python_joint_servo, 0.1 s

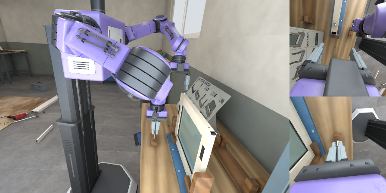R joints 77 35 66 116 -93 -80 13, 346 -83 84, 0 0 -100, -99 -15 0, 8. L joints 116 31 60 114 -55 -62 7, 435 30 283, 4 -26 -97, -99 -15 0, 85. Torso joints 837. Base. Camera 353 -678 496, -11 92 -37, 99 13 5
right.servo_j([1.339, 0.603, 1.148, 2.028, -1.626, -1.390, 0.233])
right.gripper.move(0.008)
left.servo_j([2.031, 0.546, 1.046, 1.986, -0.969, -1.075, 0.125])
left.gripper.move(0.085)
torso.move(0.837)
base.move(0.000, 0.000, 0.000)

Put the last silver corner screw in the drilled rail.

right.servo_j([1.345, 0.604, 1.149, 2.033, -1.618, -1.394, 0.236])
right.gripper.move(0.000)
